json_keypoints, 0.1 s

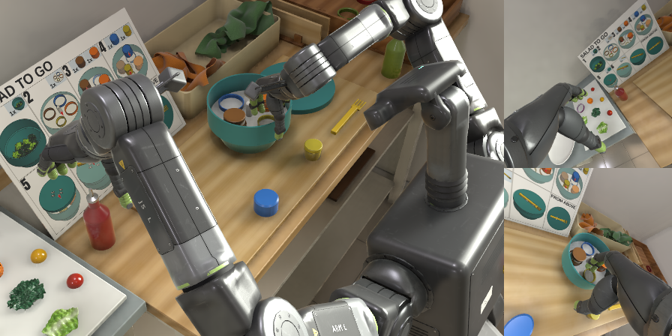R 476 -38 144, 1 0 -100, 90 -44 1, 72, tips 15 4 124, 24 90 125, 6 90 125, -10 40 66, -22 39 59. L 471 399 334, 0 0 -100, -100 0 0, 96, tips 15 12 123, 21 -106 124, 4 -106 125, -13 -107 122, -28 -104 102. Base. Camera -46 742 962, 41 -57 -71, -80 -60 2
{"right": {"points": [474.9, -38.2, 263.9, 434.6, -18.3, 143.6, 516.9, -58.2, 144.2], "thumb": [14.8, 3.7, 124.1], "index": [23.9, 90.1, 125.1], "middle": [6.5, 90.3, 125.3], "ring": [-9.7, 40.1, 65.7], "little": [-21.5, 39.5, 59.0]}, "left": {"points": [471.0, 398.9, 453.6, 412.7, 398.7, 333.7, 528.7, 398.8, 333.4], "thumb": [15.0, 12.0, 123.1], "index": [21.1, -105.6, 124.2], "middle": [4.0, -106.2, 125.3], "ring": [-12.6, -106.9, 121.5], "little": [-28.2, -104.4, 102.2]}, "base": [0.0, 0.0, 0.000]}

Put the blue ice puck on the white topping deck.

{"right": {"points": [440.1, 8.9, 263.1, 402.9, 35.5, 143.0, 477.6, -18.0, 143.2], "thumb": [14.9, 3.3, 124.1], "index": [23.9, 90.3, 125.1], "ring": [-9.7, 40.6, 65.3], "little": [-21.4, 39.5, 59.1]}, "left": {"points": [469.9, 399.5, 453.7, 411.6, 399.2, 333.8, 527.6, 399.2, 333.6]}, "base": [-0.2, -0.2, 0.000]}
